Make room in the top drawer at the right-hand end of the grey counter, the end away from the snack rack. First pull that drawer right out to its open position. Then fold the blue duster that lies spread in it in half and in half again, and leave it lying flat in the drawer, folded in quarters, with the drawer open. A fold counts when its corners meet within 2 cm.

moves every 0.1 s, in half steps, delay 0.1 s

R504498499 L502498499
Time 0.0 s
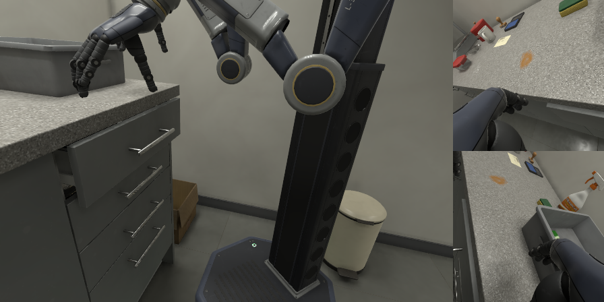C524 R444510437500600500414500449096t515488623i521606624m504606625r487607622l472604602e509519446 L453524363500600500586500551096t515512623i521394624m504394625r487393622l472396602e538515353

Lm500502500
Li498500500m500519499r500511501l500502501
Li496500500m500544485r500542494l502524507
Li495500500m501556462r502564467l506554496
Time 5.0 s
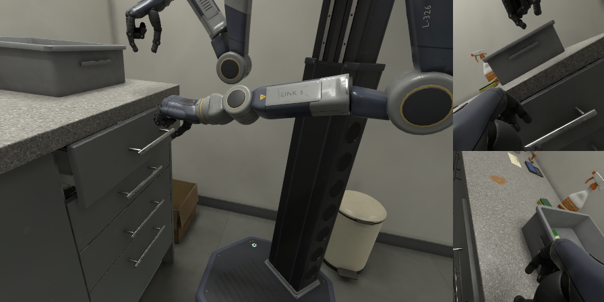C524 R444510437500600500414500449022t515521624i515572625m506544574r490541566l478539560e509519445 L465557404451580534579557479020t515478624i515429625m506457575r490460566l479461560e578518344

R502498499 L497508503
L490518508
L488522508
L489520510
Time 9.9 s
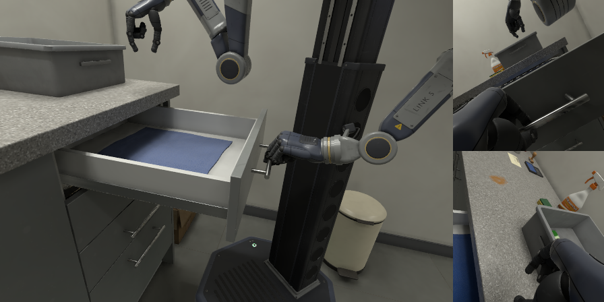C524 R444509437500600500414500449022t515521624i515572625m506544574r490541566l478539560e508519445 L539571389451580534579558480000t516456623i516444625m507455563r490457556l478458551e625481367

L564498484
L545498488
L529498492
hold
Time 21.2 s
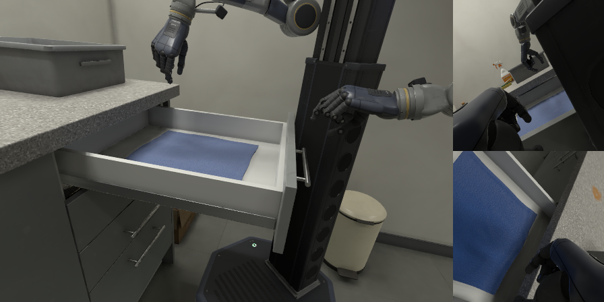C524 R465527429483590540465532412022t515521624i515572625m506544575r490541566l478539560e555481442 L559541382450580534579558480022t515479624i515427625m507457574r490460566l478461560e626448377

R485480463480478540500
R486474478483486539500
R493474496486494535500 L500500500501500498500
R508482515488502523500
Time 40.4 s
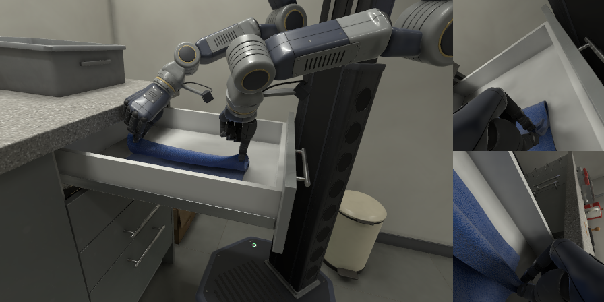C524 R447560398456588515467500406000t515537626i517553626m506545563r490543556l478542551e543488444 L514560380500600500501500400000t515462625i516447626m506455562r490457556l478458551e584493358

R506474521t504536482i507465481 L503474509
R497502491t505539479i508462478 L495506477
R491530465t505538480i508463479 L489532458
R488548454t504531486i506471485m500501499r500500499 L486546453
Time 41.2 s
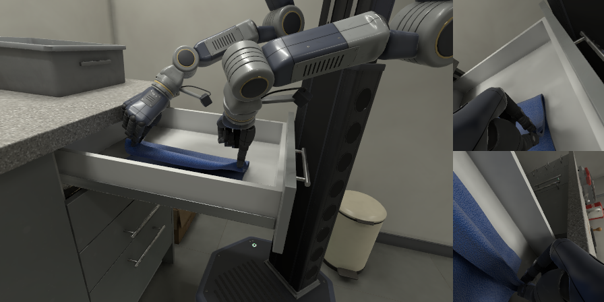C524 R446565394456588515467500406000t515537625i517553626m506546562r490543555l478542550e540490443 L512565374500600500501500400000t515462625i516447626m506455562r490457556l478458551e581494357

R499514489m500500501 L499514491
hold
hold
Rr500500501
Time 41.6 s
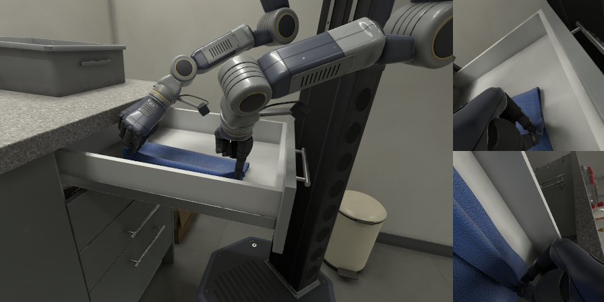C524 R445569391456589515467500406000t515537625i516552626m506545563r490543555l478542550e537491442 L511568371500600500501500400000t515462625i516447626m506455562r490457556l478458551e579494356

hold
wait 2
Re497502509
Re492502518
Re491502520
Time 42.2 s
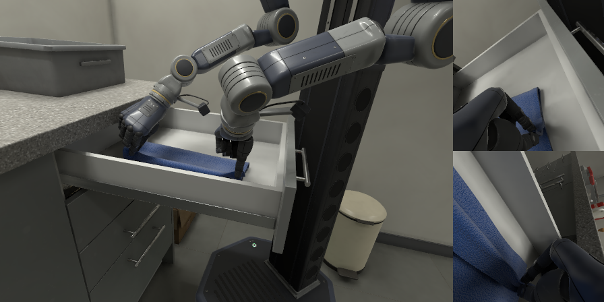C524 R445569391456589515467500406000t515537625i516552626m506545563r490543556l478542551e537491443 L511568371500600500501500400000t515462625i516447626m506455562r490457556l478458551e579494356

R501500503e489502520
Rt502521492i503481492m500499501l500500501e492502516 Lt505463480i508538477m500500501r500501501
Rt501507497i501496498m500499505r499500503 Lt502483492i503517491m500501505r500502503l501502502
Rt500490499i498514500m500498508r500496506l501498505 Lt500508499i499488500m500502510r500501505l500501504
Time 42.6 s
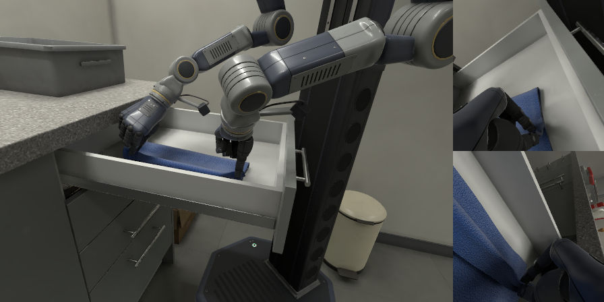C524 R445569391456589515467500406000t516536626i518552626m506545563r490543556l478542551e534492447 L511568372500600500501500400000t515462625i517447626m506455563r490457556l478458551e579495356

Rt499485499i496522500m500500506r500498505l501498508 Lt499517500i497480499m500500508r500502506l500502505
R502498501t499483499i497521498m500500506 Lt498520500i493478499m500500506r500501504l500501504
Rt500489500i499512499m500500502r500500502l500499504 Lt499514500i495486499m500500504r500500502l500500502
Rt500497500i500502500m500500502r500500502 Lt500505500i499497500m500500502r500500502l501500502
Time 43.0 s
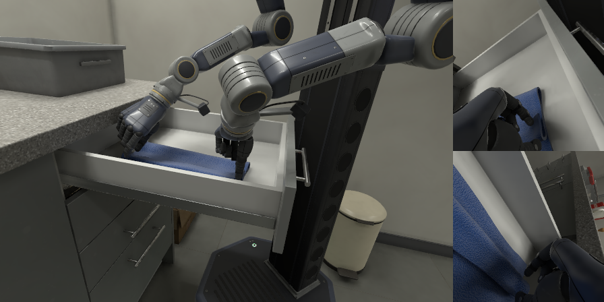C524 R445568391456589515467500406018t515524624i515571626m506544571r490541562l479540558e535492447 L512568371500600500501500400017t515475624i516430625m506456572r490459562l478461556e579495356

Rm500500502r500500502 Lt500499500m500500501r500500502
Rr500500502 Lr500500502
Rr500500502 Lr500500502l500500502
R499500496m500500501 L499498496
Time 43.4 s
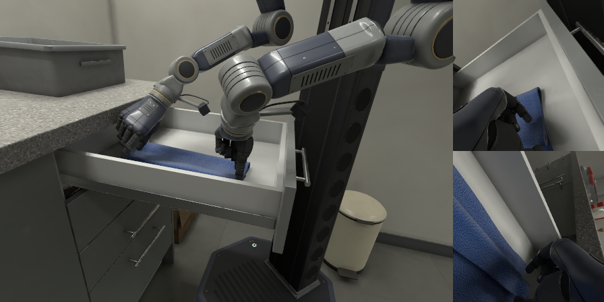C524 R445568391456589515467500406023t515521624i515573626m506544574r490541565l478539559e535492447 L512568371500600500501500400022t515479624i515427625m506456574r490459565l479461558e579495356

R497498484r500500501 L498498489
R494498473 L495498477r500501501
R491498463 L494498468
R493492459 L491492465
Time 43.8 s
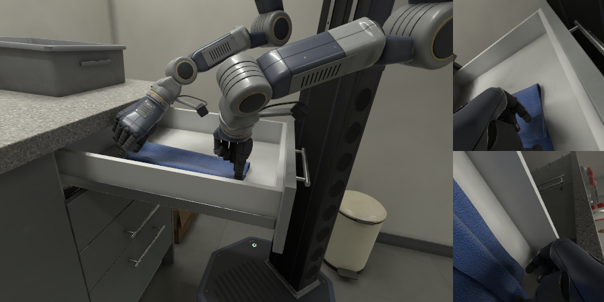C524 R444568387456589515467500406022t515521624i515573626m506544574r490541565l479539559e533493445 L511568368500600500501500400022t515479624i515427625m506456574r490460566l478461560e578495356

R493482459 L492484468
R496474463 L493474472
R500466468 L496468475
R511466487496504499500l500500501 L497472484500496500500
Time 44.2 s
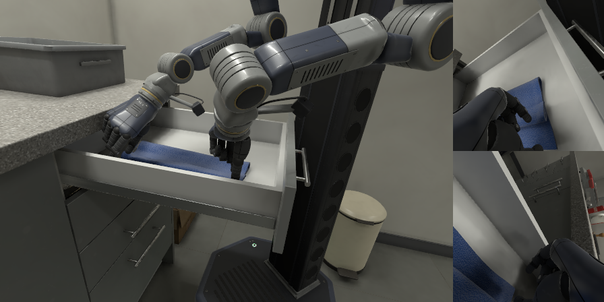C524 R443563378456588516467500406022t515521624i515573626m506544574r490541566l479539559e529494442 L508563360500600500501500400022t515479624i515427625m506456574r490460566l478461560e575495355

R531476515492512493500 L499484497500490500500
R546484539487518489500 L501494504500484500500
R556484553483522488500 L501496504500480500500
R563482557483526488500 L501494504500478500500
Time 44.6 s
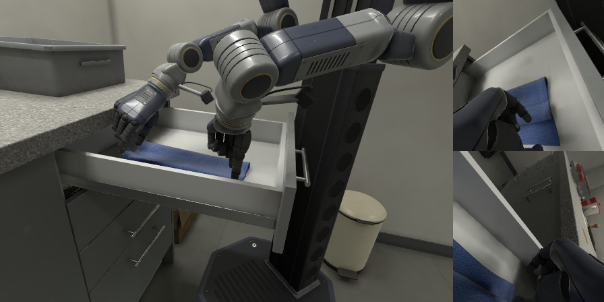C524 R450559383463592513457495410022t515521624i515573626m506544574r490541566l479539560e537491443 L508561360500600500510500401022t515479624i515427625m506456574r490460566l478461560e577495356

R564482555483528488500 L501494504500476500500
R560484548483528488500 L501494504500476500500
R558488541484526486500 L498494506500478500500
R557492532482526485500 L498496506500478500500
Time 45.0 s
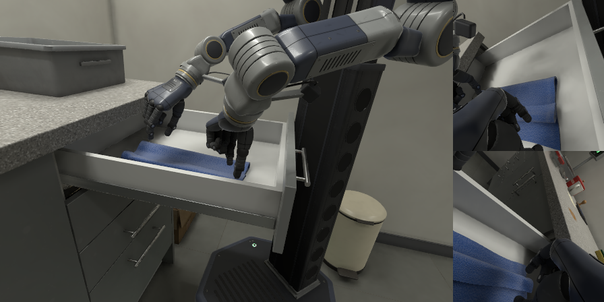C524 R466556394475597505437488423022t515521624i515573626m506544574r490541566l479539560e556479448 L508559361500600500529500404022t515479624i515427625m506456574r490460566l478461560e581493360

R554494520481526487500 L499494504499478502500
R552496513483526488500 L501494504499478502500
R552498507484526486500 L499494504500476500500
R551498505482526485500 L498494506500476500500
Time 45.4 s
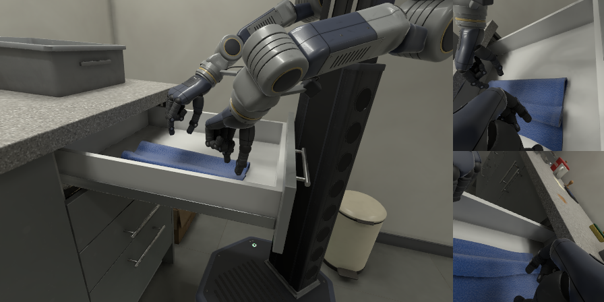C524 R478555397486599495422486439022t515521624i515573626m506544574r490541566l479539560e565471448 L507558362500600500546500411022t515479624i515427625m506456574r490460566l478461560e585492364

R551500505481526487500 L498494506500478500500
R553500505481526487500 L499496504500478500500
R553500505482526485500 L499496504500478500500e513488525
R551500505482526485500 L499494504500478500500
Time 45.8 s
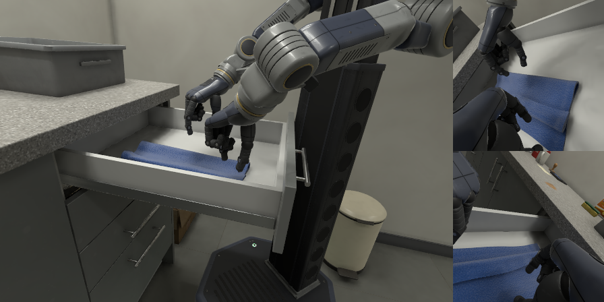C524 R490555398494598483410487458022t515521624i515573626m506544574r490541566l479539560e571463450 L507557363500600500560500420022t515479624i515427625m506456574r490460566l478461560e588489369

R552502503482526485500 L498494506500478500500
R554502503484526486500 L500494506500478500500
R553500505483526488500 L499494504500476500500
R551500505481526487500 L499496504499476502500
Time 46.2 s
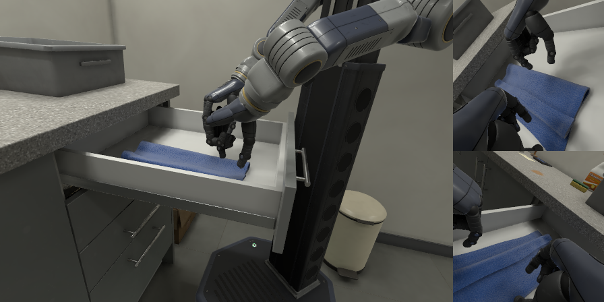C524 R502555398499596470403492479022t515521624i515573626m506544574r490541566l479539560e574456452 L507556364500600500573500432022t515479624i515427625m506456574r490460566l478461560e591486373

R551502505482526485500e509474516 L498498506497478501500
R546510501483524488500e504486506 L499510504498482499500
R535528489488518492500e496508501 L499530502500488500500
R521538482493510496500e489526494 L500540500
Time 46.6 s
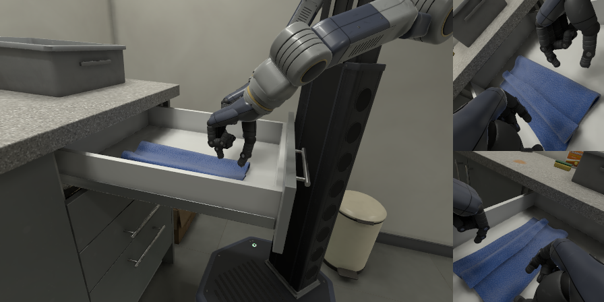C524 R512557397501591459400499497022t515521624i515573626m506544574r490541566l479539560e575454455 L507559364500600500582500443022t515479624i515427625m506456574r490460566l478461560e592484377

R508538482497504497500e487530489 L498534499500498500500
R501528485 L498520499
R499514496 L500508500
hold
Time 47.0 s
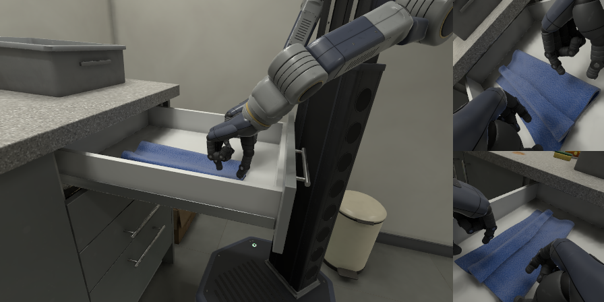C524 R513564394501590457400501499022t515521624i515573626m506544574r490541566l479539560e573458453 L506564364500600499583500444022t515479624i515427625m506456574r490460566l478461560e591485376

hold
hold
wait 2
R498500499 L498500499
hold
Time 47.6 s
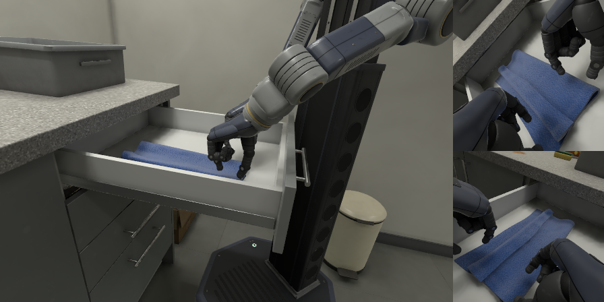C524 R513564395501591458400501498022t515521624i515573626m506544574r490541566l479539560e573458453 L506564364500600499582500443022t515479624i515427625m506456574r490460566l478461560e591485376

L497500501
hold
L500500500
R497500501
R485498501503492503500
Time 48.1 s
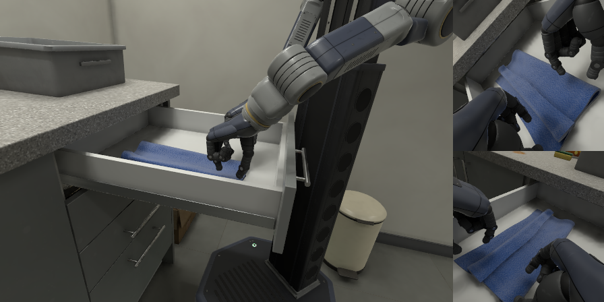C524 R513564394501591458400501498022t515521624i515573626m506544574r490541566l479539560e573458453 L506564364500600499582500443022t515479624i515427625m506456574r490460566l478461560e591485376

R472496503506484506500
R458496507510476508500
R449494508513470511500 L499500502500502500500
R444492509513468511500 L498500506500510500500
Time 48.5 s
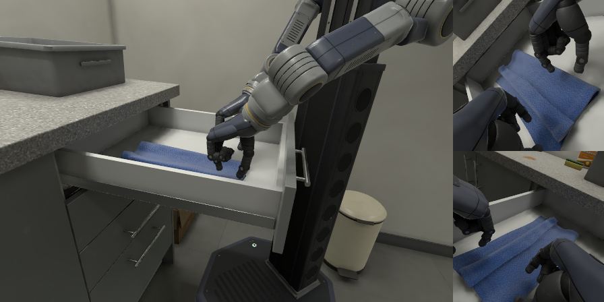C524 R504563396502593465402495481022t515521624i515573626m506544574r490541566l479539560e570462456 L506564365500600500582500443022t515479624i515427625m506456574r490460566l478461560e591485376

R444494509513468511500 L499498510500520500500
R444494509513468511500 L498496512500528500500
R444494509513468511500 L497494516500534500500
R444494509513468511500 L498494518500538500500
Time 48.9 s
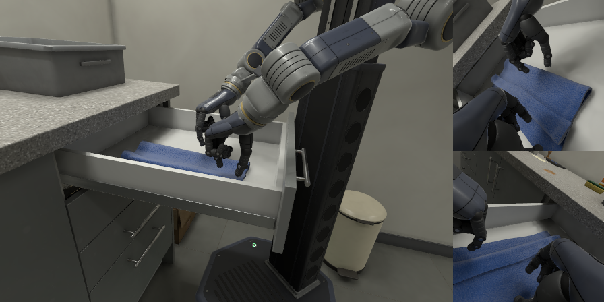C524 R493562398502596473409491460022t515521624i515573626m506544574r490541566l479539560e564467461 L506563367500600499572500430022t515479624i515427625m506456574r490460566l478461560e590487372

R447494507513468513500 L498496518500538500500
R447494507513468513500 L498496518500538500500
R447496507513468511500 L498494518501538498500
R449500506513468511500 L499496521501538498500
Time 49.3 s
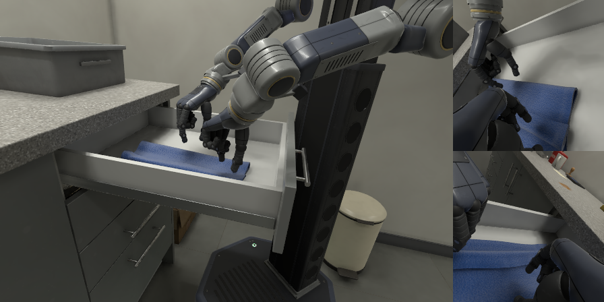C524 R480560400499599484425489435022t515521624i515573626m506544574r490541566l479539560e549475472 L505562371500600499545500411022t515479624i515427625m506456574r490460566l478461560e585491364

R452502505513470511500 L499498521500536500500
R454504506515470511500 L499500527500536500500
R454506504514468513500e434518522 L501502534500538500500
R455508502513468513500e430516519 L502504537500538500500
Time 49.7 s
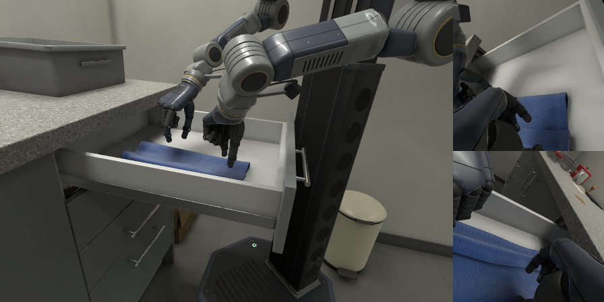C524 R471561402494600493441491420022t515521624i515573626m506544574r490541566l479539560e537479478 L505562377500600499522499402022t515479624i515427625m506456574r490460566l478461560e582493359

R457508502513468511500 L501506540503536499500
R458508500513470511500 L501508540502536501500
R461512502511472510500 L502510537500534500500
R472526501508478509500 L503526528500526500500
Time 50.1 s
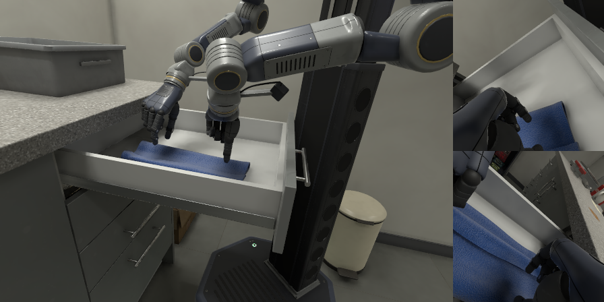C524 R460564402486599501465495407022t515521624i515573626m506544574r490541566l479539560e518482482 L505564386500600499491499400022t515479624i515427625m506456574r490460566l478461560e572496350

R485542501504488506500 L503542516500516500500
R494540500503496503500 L502540507
R500528500 L502530501
R502514501 L503516499
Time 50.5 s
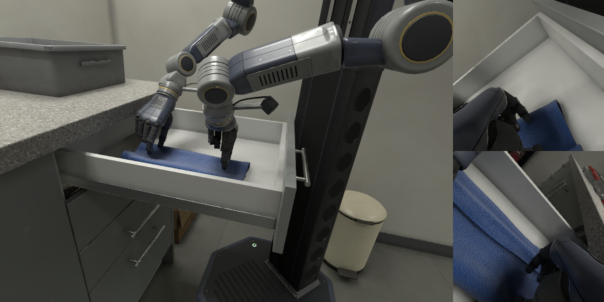C524 R457572402483599502470497405022t515521624i515573626m506544574r490541566l479539560e511484481 L505572389500600499483499401022t515479624i515427625m506456574r490460566l478461560e567497347

hold
R502500501
hold
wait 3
R504498499 L504498501
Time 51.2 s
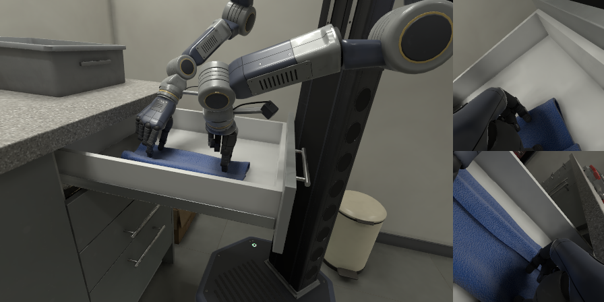C524 R457573402483599502470497405022t515521624i515573626m506544574r490541566l479539560e511484481 L505572388500600500484499401022t515479624i515427625m506456574r490460566l478461560e567497347

hold
hold
hold
L500502500
R500504500
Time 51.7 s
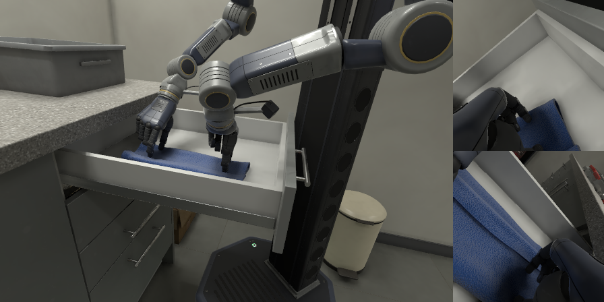C524 R458573402483599502470497405022t515521624i515573626m506544574r490541566l479539560e512484481 L506572389500600500484499401022t515479624i515427625m506456574r490460566l478461560e567497347

R500506500 L502502501
R500506500 L503502499
L503502499
R502502501i500499499 L502502501
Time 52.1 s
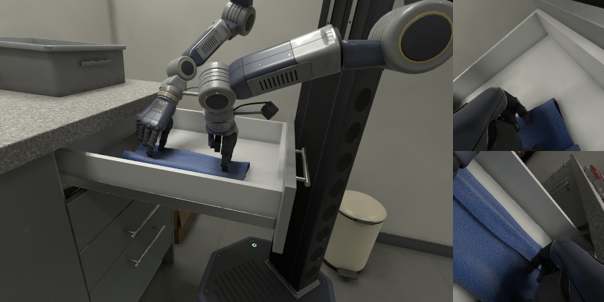C524 R457574402483599502470497405022t515521624i515573626m506544574r490541566l479539560e511484480 L506573389500600499484499401022t515479624i515427625m506456574r490460566l478461560e567497347

L502502501
hold
Li499501500
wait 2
R501502498496498501500t501490500i500510501 L501502498496500501500t500510501i500491500
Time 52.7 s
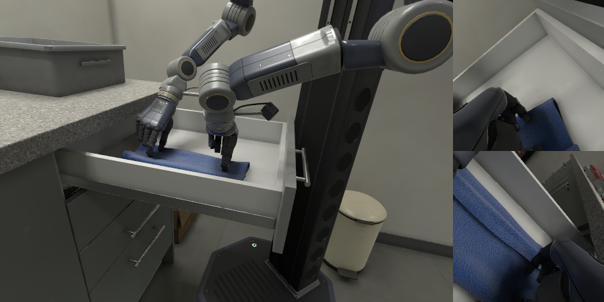C524 R457573402483599502470497405022t515521624i515572625m506544574r490541566l479539560e511484480 L506573389500600500484499401022t515479624i515428625m506456574r490460566l478461560e567497347

R499502496491498501500t501481499i500519500 L499502496493500502500t500520500i500481499
R499502496t501479499i500521499 L500502494t500522499i500479499
R499502497t501481499i500515499 L500502494t500519498i500481498
R501502496499500502500t501486499i500502500 L501500492498500499500i501488499
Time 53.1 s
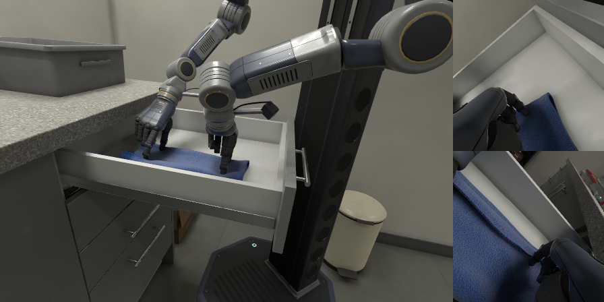C524 R457573401483598499471494405050t515503624i515593625m506544574r490541566l479539560e507483482 L505573387499600497484497401052t515499624i515409625m506456574r490460566l478461560e567497347

R501502496i500496501 L501500492t500503499
R501502496t501509501i500488501m500500499l500500499 L500500494t500490502i501511502r500500499
R500502494t501528500i501476499m500500497r500500498l500500498 L502502494t501474501i501529500m500500497r500500497l501500498
R500502494t503544496i503464495r500500497l501500497 L500500494t502460497i503543495
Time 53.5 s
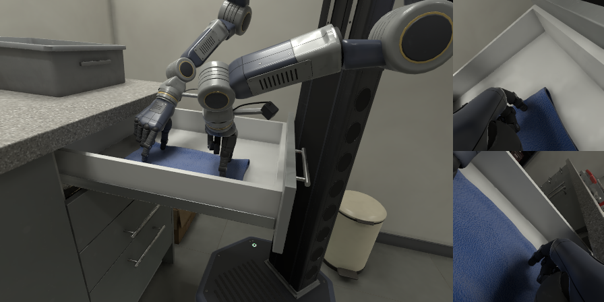C524 R457573400482598499471493404051t514499624i515586626m506544574r490541566l479539560e508483481 L505573386499600496484496401052t515499624i515408625m506456574r490460566l478461560e567497347

R500502494t503541493i503467492m500500497 L501502492t503459492i504542490m500500497r500500497l501500497
R498502493i502480494m500500497r500500497l501501497 L501502492t502469491i503529491m500500497r500500497
R499502491t499507499i500495499m500500497r500500497 L502500494t501485495i501513496m500500497r500500497l501500498
Rt499501501i500501501m500500497l501500498 L501500496t501494499i500504501m500500497r500500497l500500498
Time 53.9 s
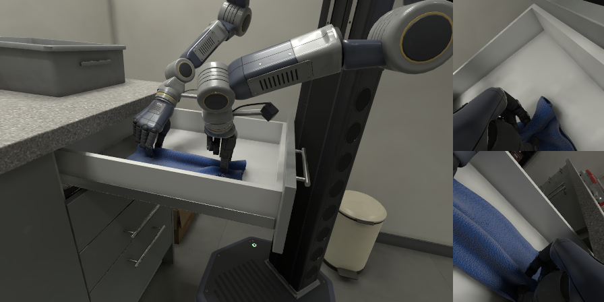C524 R456574398482598498471493405000t517536621i517557621m506544569r490541561l479540556e508485479 L505574384499600496484496401003t514468622i516442621m506456569r490460562l479461556e567497347

Rt499498502i499503502m500500497r500500497l500500498 Lt501497500i500502501m500500497r500500497l500500498
Rt499497502i499503502m500500497l500500498 Lt501499500i500500501m500500497l500500498
Ri499503502m500500497r500501498 Li500501501m500500497r500499498l500499498
Ri499501501m500500499l500501499 Lt501499500i500500501
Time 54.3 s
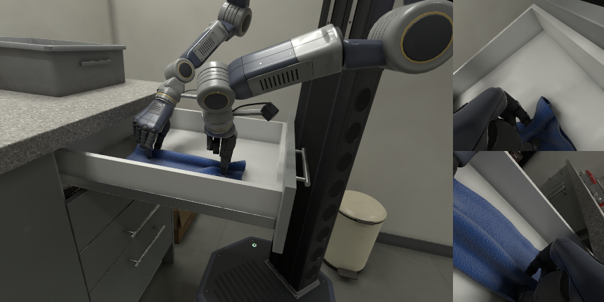C524 R456574398482598498471493405002t516535623i516561624m506544566r490541559l479540553e508485479 L505573384499600496484496401007t515470623i516441624m507456566r491460559l479460554e567497347

Rt499497501m500500501r500501501l500501501 Lt501500500i500499501m500500501r499498500l500499500
Rm500500502l500500501 Ll500500501
R501498503t499494501i500504500m500500502r500500502l500500502 L502500501t500502501i499496501m500500502r500500502
Rt499488502i499510501m500500505r500499504l500500503 L502498501t500507501i499489501m500502504r500501504l500500502
R502498501t499483501i499515501r500499505l500500503 L503496499t500512501i499484501m500500508l501502504
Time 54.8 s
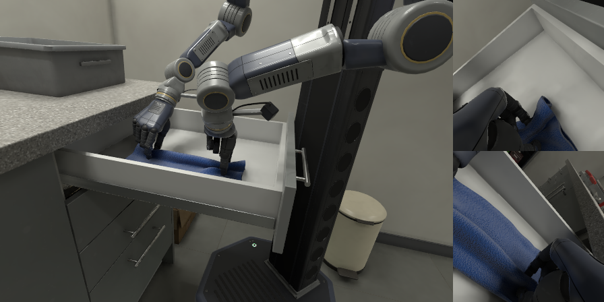C524 R456573398482598498471493405009t515530624i515565625m506544568r490541561l478540555e508484479 L505573384499600496484496401012t515474624i516436625m507457567r490459560l478460554e567497347

Rt500485501i500513501r500499505l500500503 Lt500511500i499485500
R502498501t500487500i500508500m500500502r500500502 L502498501i500489500m500499504r500500502l501501503
Rt500491500m500500503r500500502 Li500493500r500500502l500500502
R502498501t500493500m500500503l500499501 Li500496500r500500502
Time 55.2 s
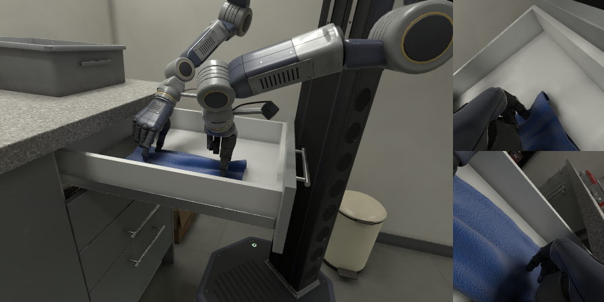C524 R456573398482598498471493405031t515515624i515578625m506544572r491540565l478540558e508484480 L505573384499600496484496401031t515484624i515420625m507456574r490460564l479461558e568497347

Rl501499502 L502498501r500500502l500500501
Rt501498500
Rt501500500i500499500 Lt501494500i501503500
Rt501508500i501494500m500500499r499500499l500500499 Lt501486498i501512499m500500498r500500498l500499498
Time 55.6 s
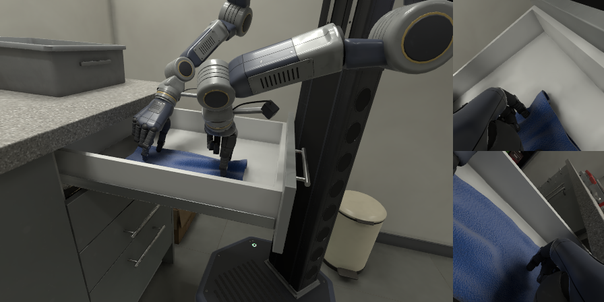C524 R456573398482598498471493405034t515512624i515578625m506544574r491540566l479539560e508484480 L505573384499600496484496401031t515484624i515419625m507456574r490460566l479461559e568497347

Rt501515498i501487498m500500497r500500497l500500497 Lt502478496i502521497m500500497r500500497l501500497
Rt502521497i502482496 Lt501481496i501520497m500500497
Rt501514498i501489498m500500497r500500497l501500497 Lt501490498i501510498m500500497r500500497l501499498
R501498498t500505500i500496500m500500497r500500497l501501498 Lt500498500i500502500m500500497r500500497l501499498
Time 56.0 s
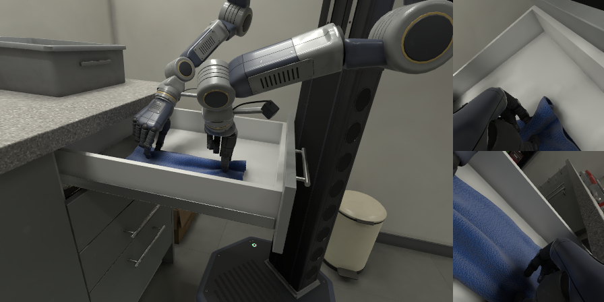C524 R456573398482598498471493405010t516528622i517563623m507544571r491540564l479539557e508484480 L505573384499600496484496401003t516465621i516438623m507456571r490460563l479461556e568497347

Ri499501501m500500497l501501498 Lt500501501i500499501m500500497l500500498
Rt499498501i499502501m500500497r500500497l500500498 Lt499503501i499497501m500500497r500500497l500500498
Rm500500497l500500498 Lt499502502i499499501m500500497r500499498l500500498
Rt499499501r499501498 Li499499500l500499499
